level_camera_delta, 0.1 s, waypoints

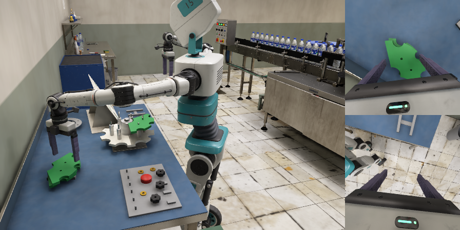R -29 440 1877, 0 100 0, -37 0 93, 108. L -478 624 1063, 1 100 0, 90 -1 -43, 120. Base. Camera 699, 0 37 93, 100 -1 0

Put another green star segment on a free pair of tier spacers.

R500500500500501500500 L499505501500501501499 B500500500
